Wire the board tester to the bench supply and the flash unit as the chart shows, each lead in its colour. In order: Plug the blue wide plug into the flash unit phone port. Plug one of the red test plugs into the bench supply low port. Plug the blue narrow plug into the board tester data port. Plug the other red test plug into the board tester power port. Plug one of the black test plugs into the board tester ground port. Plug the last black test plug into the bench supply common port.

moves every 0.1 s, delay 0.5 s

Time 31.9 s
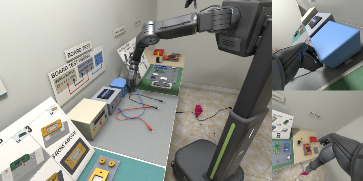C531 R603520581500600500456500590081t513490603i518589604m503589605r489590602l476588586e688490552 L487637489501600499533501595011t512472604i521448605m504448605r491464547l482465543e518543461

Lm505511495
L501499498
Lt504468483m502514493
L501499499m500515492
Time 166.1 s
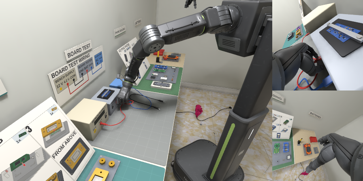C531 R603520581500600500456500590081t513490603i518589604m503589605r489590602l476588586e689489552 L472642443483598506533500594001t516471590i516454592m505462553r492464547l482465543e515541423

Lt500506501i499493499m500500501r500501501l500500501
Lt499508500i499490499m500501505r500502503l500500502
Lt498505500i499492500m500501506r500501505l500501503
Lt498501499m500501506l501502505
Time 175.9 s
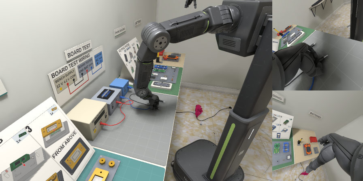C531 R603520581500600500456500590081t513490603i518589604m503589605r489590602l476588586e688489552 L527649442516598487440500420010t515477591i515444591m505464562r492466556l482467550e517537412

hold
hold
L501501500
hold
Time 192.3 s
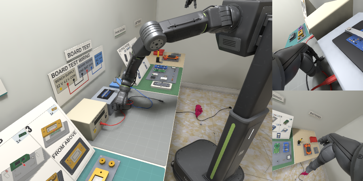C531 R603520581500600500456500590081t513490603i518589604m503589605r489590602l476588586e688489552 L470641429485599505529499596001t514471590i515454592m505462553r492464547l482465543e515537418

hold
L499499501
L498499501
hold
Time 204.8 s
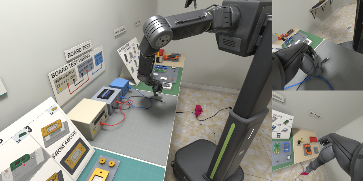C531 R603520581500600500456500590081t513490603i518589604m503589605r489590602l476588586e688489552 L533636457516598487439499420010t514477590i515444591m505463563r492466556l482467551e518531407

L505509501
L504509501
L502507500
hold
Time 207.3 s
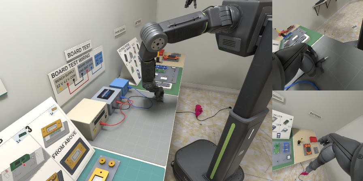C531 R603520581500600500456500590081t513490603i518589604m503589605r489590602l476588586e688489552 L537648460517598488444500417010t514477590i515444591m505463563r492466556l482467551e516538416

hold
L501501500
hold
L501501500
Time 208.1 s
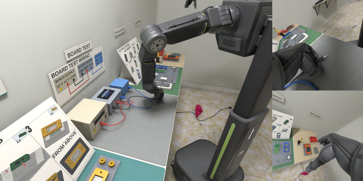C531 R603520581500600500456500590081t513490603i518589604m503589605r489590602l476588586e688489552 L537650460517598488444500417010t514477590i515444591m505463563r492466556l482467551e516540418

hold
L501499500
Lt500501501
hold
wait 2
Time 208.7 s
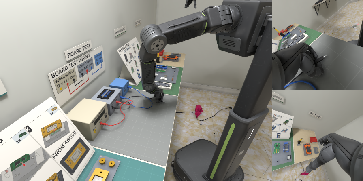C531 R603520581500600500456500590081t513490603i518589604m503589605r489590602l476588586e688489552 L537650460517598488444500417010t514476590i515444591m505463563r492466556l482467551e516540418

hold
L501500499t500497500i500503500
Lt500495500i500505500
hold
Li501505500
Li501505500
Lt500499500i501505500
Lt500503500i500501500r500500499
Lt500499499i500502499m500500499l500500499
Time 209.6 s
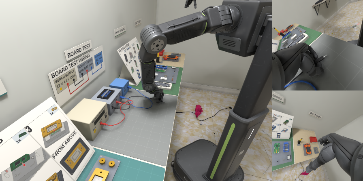C531 R603520581500600500456500590081t513490603i518589604m503589605r489590602l476588586e688489552 L537650460517598488444500417007t515475590i515446592m505463563r492466556l482467551e516540418

Lt500497498i500503497m500500497r500500497l501500498
hold
L501500500t501495498i501505498m500500497r500500497l501500498
L502500500i501504499m500500497l500500498
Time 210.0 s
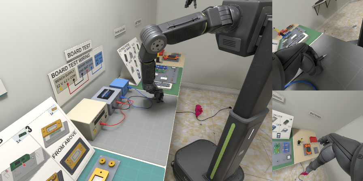C531 R603520581500600500456500590081t513490603i518589604m503589605r489590602l476588586e688489552 L537650460517598488444500417002t515472590i516451592m505463563r492466556l482467551e516540418

L502501499r500500498l500500498
L502501499m500500497r500500498l500500498
Lr500500498l500500498
hold
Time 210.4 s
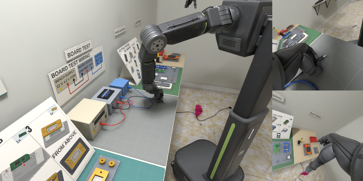C531 R603520581500600500456500590081t513490603i518589604m503589605r489590602l476588586e688489552 L537650460517598488444500417002t514472590i516452591m505463560r492466554l483467549e516540418

L501500499t500496499m500500498r500500498l500499498
hold
hold
Lm500499498r500499499l500499499
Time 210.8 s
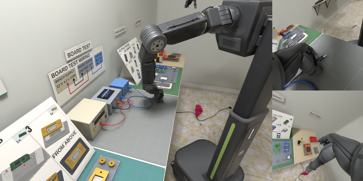C531 R603520581500600500456500590081t513490603i518589604m503589605r489590602l476588586e688489552 L537651460517598488444500417001t515472589i516453591m506463557r492467551l482467546e516540418

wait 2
L501497499
L502494498t501495498i500504498r500499499
L502492496500501500500
L503491493500502500500
L503492491500506500500
L502493488500509500500
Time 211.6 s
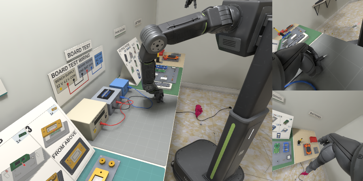C531 R603520581500600500456500590081t513490603i518589604m503589605r489590602l476588586e688489552 L537650460517598488444500417002t515472589i516453591m506462553r492466548l482465543e516540418

L501494487500511500500
L501495486500512500500e502498494
L500496485500514500500
L499497484500515500500
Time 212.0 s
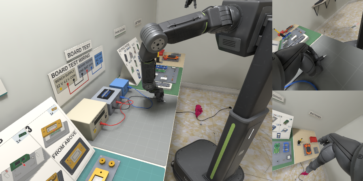C531 R603520581500600500456500590081t513490603i518589604m503589605r489590602l476588586e688489552 L538648458517598488443500418002t515472590i515453591m506462553r492465547l482465543e516539416

L498497483500515500500
L498498482500515500500
L498498482500516500500
L497498481500517500500
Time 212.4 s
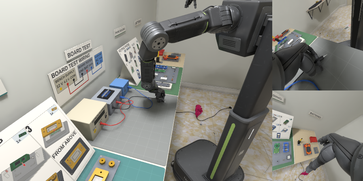C531 R603520581500600500456500590081t513490603i518589604m503589605r489590602l476588586e688489552 L538646454515598486433500426002t515472590i515453591m506462553r492465547l482465543e516537414

L496498481500517501500
L496498481499518501500
L495498480499518500500
L495498480499519500500
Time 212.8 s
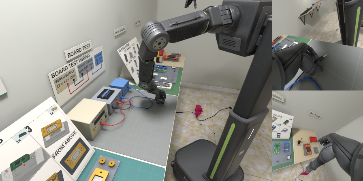C531 R603520581500600500456500590081t513490603i518589604m503589605r489590602l476588586e688489552 L536646448513598484421500439002t515472590i515453591m506462553r492465547l482465543e516536413

L494498479500519500500
L493498480500519500500
L492498479500520500500i501505498r499499499l500500499
L492498479499520500500
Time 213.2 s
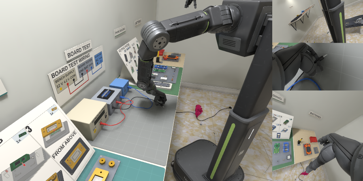C531 R603520581500600500456500590081t513490603i518589604m503589605r489590602l476588586e688489552 L535645441508598482410500457002t515472590i515453591m506462553r492465547l482465543e516536412

L491498479499521500500
L491498480500521500500
L490498479500521500500
L489499479500521501500
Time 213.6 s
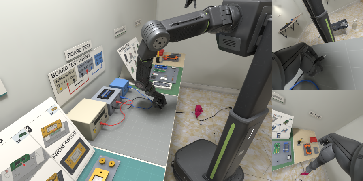C531 R603520581500600500456500590081t513490603i518589604m503589605r489590602l476588586e688489552 L532645435504598480402500478002t515472590i515453591m506462553r492465547l482465543e517536412

L488499479499521501500
L488498480499521501500
L487497480500522500500
L486497480500522500500
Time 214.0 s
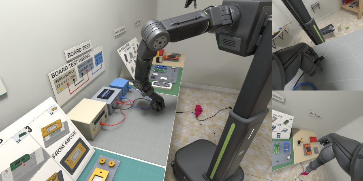C531 R603520581500600500456500590081t513490603i518589604m503589605r489590602l476588586e688489552 L528644427500598480400500503002t515472590i516453591m506462553r491464547l482465542e517535412

L485497480500522500500
L485497481499522501500
L484497482499522501500
L484497482500522501500
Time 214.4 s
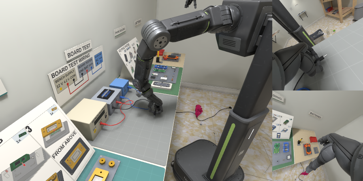C531 R603520581500600500456500590081t513490603i518589604m503589605r489590602l476588586e688489552 L523644420494598481404500528002t515472590i516453591m506462553r491464547l482465542e517535411

L483497483500522500500
L482497484500522500500
L481497485500522501500
L481497486500521501500
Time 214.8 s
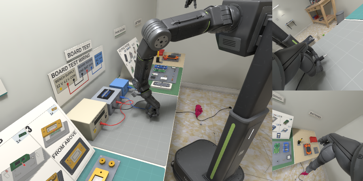C531 R603520581500600500456500590081t513490603i518589604m503589605r489590602l476588586e688489552 L517643414489598483415500552002t515472590i516453591m506462553r491464547l482465542e517534410

L480497487500521501500
L480497488499521500500
L479498489499521500500
L479498490500521501500
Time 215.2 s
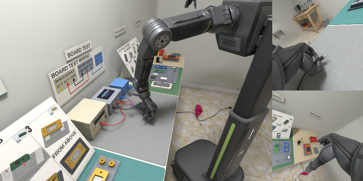C531 R603520581500600500456500590081t513490603i518589604m503589605r489590602l476588586e688489552 L510643409486598486431500572002t515472590i516453591m506462553r491464547l482465542e518533408

L479498492500521501500
L479497493500521501500
L479497494500520501500
L479497496500520501500
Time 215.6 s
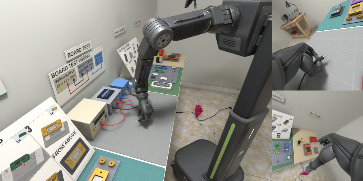C531 R603520581500600500456500590081t513490603i518589604m503589605r489590602l476588586e688489552 L503642405483598490451500587002t515472590i516453591m506462553r491464547l482465542e518532407

L479498498500520500500
L480498499500519500500
L480498500500518500500
L481498500500518501500
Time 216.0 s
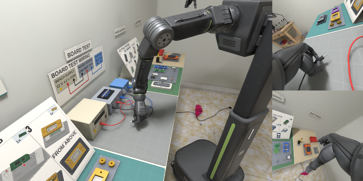C531 R603520581500600500456500590081t513490603i518589604m503589605r489590602l476588586e688489552 L495641402481598495474500597002t515472590i516453591m506462553r491464547l482465542e519532406

L481499501500518501500t500496499
L482499502500518501500r500500501l500500501
L482499503500517500500
L483499504500515500500t501495498i501505497
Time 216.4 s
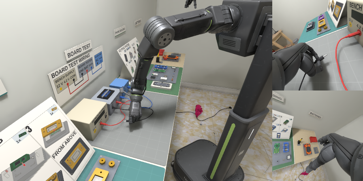C531 R603520581500600500456500590081t513490603i518589604m503589605r489590602l476588586e688489552 L487641402480598500497500600002t515472590i516453591m506462553r491464547l482465542e519531405

L484499504500512501500
L485499505501508501500t501494498i501506497r500500499l501500499
L486499505
L487499505
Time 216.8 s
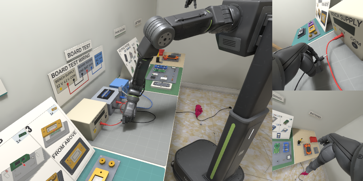C531 R603520581500600500456500590081t513490603i518589604m503589605r489590602l476588586e688489552 L481641403480598504519500598002t515472590i516453591m506462553r491464547l481465543e519531405

L487499505
L488499505
L489500505
L490500504
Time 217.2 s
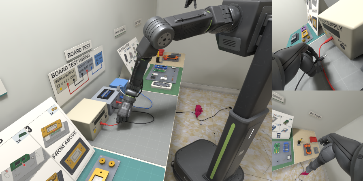C531 R603520581500600500456500590081t513490603i518589604m503589605r489590602l476588586e688489552 L475641404481598507532500595002t515472590i516454591m506462553r491464547l482465543e519532405

L491500504
L492500503
hold
hold
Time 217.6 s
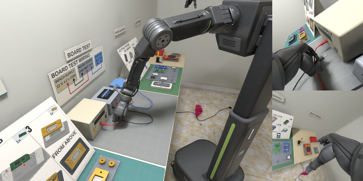C531 R603520581500600500456500590081t513490603i518589604m503589605r489590602l476588586e688489552 L470641406481598507532499595002t515472590i516454591m506462553r491464547l482465542e518533407

hold
hold
L501499500
hold
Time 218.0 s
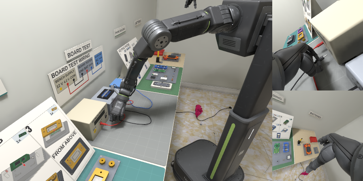C531 R603520581500600500456500590081t513490603i518589604m503589605r489590602l476588586e689489552 L466642408481598507532499595002t515472590i516454591m506462553r491464547l482465542e517535409

hold
L501498500t500495498i501504498
L500498500500500499500
L500498500499501499500l500500501
L499498500r500500501
L499498499499501499500
L499498499
L499498500500501498500i500504498m500500501
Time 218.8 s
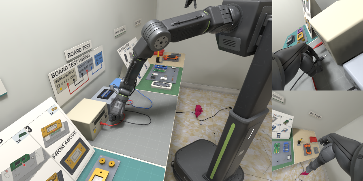C531 R603520581500600500456500590081t513490603i518589604m503589605r489590602l476588586e689489552 L466642408481598507532499595002t515472590i516454591m506462553r491464547l482465542e517535410

L499498500t501497499i500502499m500500502r500500501l501500501
Lm500501503r500501502l501501502
L500498500
Lm500500502
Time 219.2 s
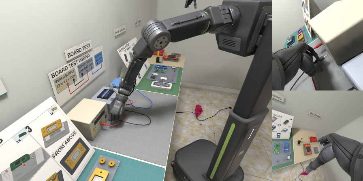C531 R603520581500600500456500590081t513490603i518589604m503589605r489590602l476588586e689489552 L465641408482598506533500594002t515472590i516454591m506462553r491464547l482465543e517535410

hold
hold
hold
hold
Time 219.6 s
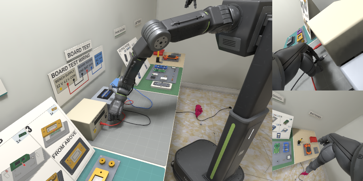C531 R603520581500600500456500590081t513490603i518589604m503589605r489590602l476588586e689489552 L465641408484598506534499594002t515472590i515453592m506463554r491465549l482465544e517535410

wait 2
Li500504498r500500501l500500501
L501499500
hold
L500500500
hold
L500499500
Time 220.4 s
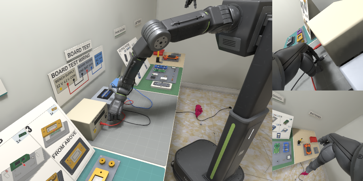C531 R603520581500600500456500590081t513490603i518589604m503589605r489590602l476588586e689489552 L464641408484598506534499594002t515472591i516453592m506463556r492465550l482466545e517535410

hold
L500499500
L500499500
hold
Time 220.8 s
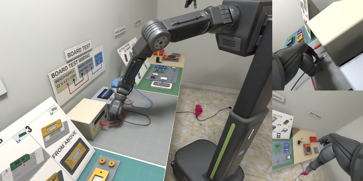C531 R603520581500600500456500590081t513490603i518589604m503589605r489590602l476588586e689489552 L464641408484598506534499594002t515472591i515453592m506463556r492465551l482466546e517535410

L500499501
hold
L500499500
L500499500
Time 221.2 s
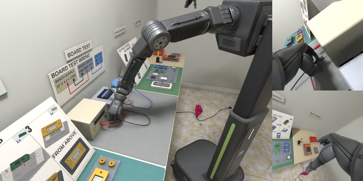C531 R603520581500600500456500590081t513490603i518589604m503589605r489590602l476588586e689489552 L464641409484598506534499594002t515472591i515453592m506463556r492465551l482466546e517535411

hold
hold
hold
hold
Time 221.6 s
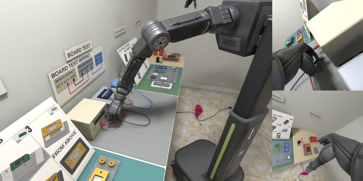C531 R603520581500600500456500590081t513490603i518589604m503589605r489590602l476588586e689489552 L463641409484599506534499594002t515472591i515453592m506463556r492465551l482466546e517536411

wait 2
Lt500495498i501504498m500500499r500500499l500500499
L500499500i501505498r500499498l500499498
Lm500500498
L499499500t501495498r500499498
hold
L499499500t501494498i501505497m500500499l500500499
Lt501493497i501506496r500500499
L499499501t501492497i501507496
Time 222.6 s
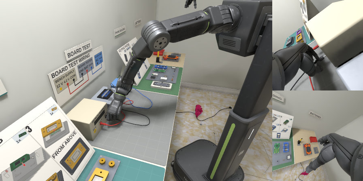C531 R603520581500600500456500590081t513490603i518589604m503589605r489590602l476588586e688489552 L463641409484598506534500594002t515472590i516453592m506463556r492465550l482466545e517536411

Lt502491496i502508496m500499499
L499499501t502490495i502509495
L501499500t502490495i502510494
hold
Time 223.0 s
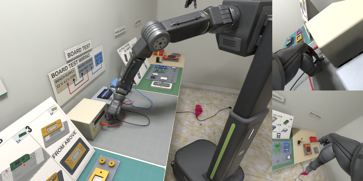C531 R603520581500600500456500590081t513490603i518589604m503589605r489590602l476588586e688489552 L463641409484598506534499594001t514472590i516453592m506463554r492464548l482465544e517536412

hold
hold
hold
hold
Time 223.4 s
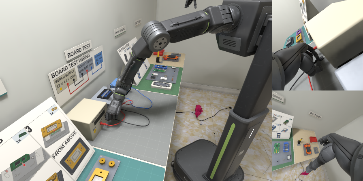C531 R603520581500600500456500590081t513490603i518589604m503589605r489590602l476588586e688489552 L462641409484598506534500594001t514471590i517453592m506462553r492464547l482465543e517536412

hold
Lt501495498i501506497r500499499l500499499
L501499500t501496498i501505497
L500499500
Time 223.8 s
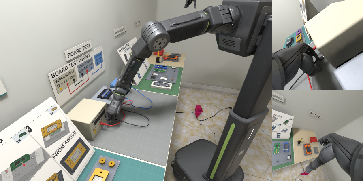C531 R603520581500600500456500590081t513490603i518589604m503589605r489590602l476588586e689489552 L462641409484598506534499594000t515471590i516453592m506462553r492464547l482465543e517536412

hold
L499499500
hold
L499499501
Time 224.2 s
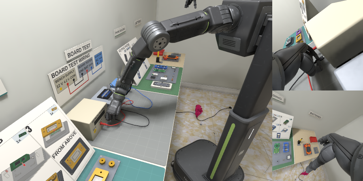C531 R603520581500600500456500590081t513490603i518589604m503589605r489590602l476588586e689489552 L462641409484598506534499594001t515471590i516453592m506462553r492464547l481465543e517536412

L498499501t501494498i501506497
Lt502492497i502507496
L498499501t502491496i502508495
Lt503490496i502509495
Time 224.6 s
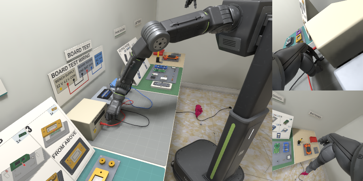C531 R603520581500600500456500590081t513490603i518589604m503589605r489590602l476588586e689489552 L462641409484599506534499594002t515472590i516453592m506462553r492463547l481464542e517536412

L498500501t503490495i501511493
L498500502t503489495
L497500502i498512492
Li501510493
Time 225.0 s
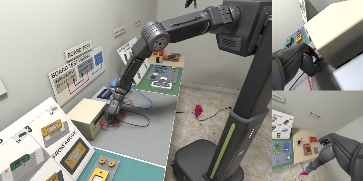C531 R603520581500600500456500590081t513490603i518589604m503589605r489590602l476588586e688489552 L462641409484598506534500594001t514471590i516453592m506462553r492463547l481464542e517537412

L498499501
hold
L497500502
L496500503t505489495i499511492
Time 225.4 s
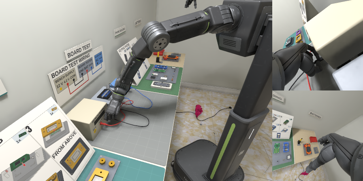C531 R603520581500600500456500590081t513490603i518589604m503589605r489590602l476588586e688489552 L461641409484598506534500594001t513471590i516454592m506462553r492463547l481464542e516537413

hold
L496499503
hold
L497500501t506489495i501511494
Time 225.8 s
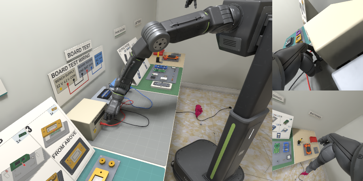C531 R603520580500600500456500590081t513490603i518589604m503589605r489590602l476588586e688489552 L461641409484598506534500594001t513471590i519454592m506462553r492463547l481464542e516537413

hold
hold
hold
hold
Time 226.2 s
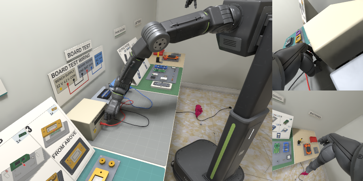C531 R603520581500600500456500590081t513490603i518589604m503589605r489590602l476588586e688489552 L460641410484598506534500594001t512471590i517454592m506462553r492463547l481464542e516537413

Lt506487494i501512492
L497500502t507486493
hold
L496500502
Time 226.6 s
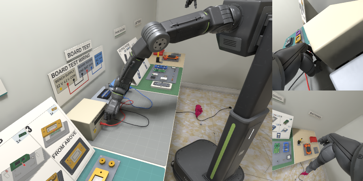C531 R603520581500600500456500590081t513490603i518589604m503589605r489590602l476588586e688489552 L460641410484598506534500594001t513471590i517454592m506462553r492463547l481464542e516537413

L497500502
L497500502
hold
hold
L497500502
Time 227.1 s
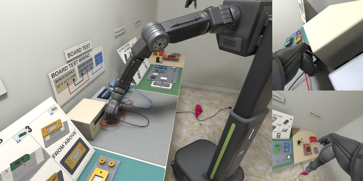C531 R603520581500600500456500590081t513490603i518589604m503589605r489590602l476588586e688489552 L460641410484598506534500594001t514471590i517454592m506462553r492463547l481464542e516538414

hold
hold
L497500502
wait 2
L497500502
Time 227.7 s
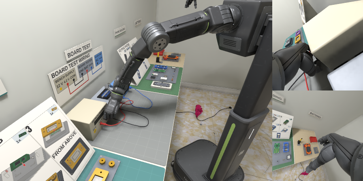C531 R603520581500600500456500590081t513490603i518589604m503589605r489590602l476588586e688489552 L459641410484598506534500594001t514471590i517454592m506462553r492463547l481464542e516538414

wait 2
L498500502
L499500501t506488494
L500500501i502511493
L501500500t505489495i501511493
L502500500t505489495i502510494
L503500500i502509494
L503500500t504490495
L503500499
